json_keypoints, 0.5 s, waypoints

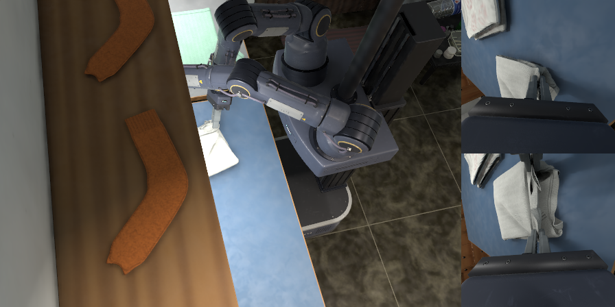R 389 -73 41, 25 56 -79, 10 -82 -56, 4. L 521 -58 41, -5 56 -83, 10 -82 -56, 4. Base. Camera 642 691 1450, -18 -41 -90, -96 27 7
{"right": {"points": [359.1, -140.1, 135.4, 387.6, -62.6, 47.4, 389.9, -82.6, 33.9]}, "left": {"points": [526.6, -125.0, 140.0, 522.3, -68.1, 33.8, 520.0, -48.3, 47.2]}, "base": [0.0, 0.0, 0.000]}

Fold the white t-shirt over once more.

{"right": {"points": [359.0, -141.4, 137.7, 386.1, -54.0, 56.4, 390.7, -93.8, 29.5]}, "left": {"points": [527.4, -126.3, 141.6, 524.2, -79.1, 28.8, 519.5, -39.6, 55.6]}, "base": [0.0, -0.2, 0.000]}
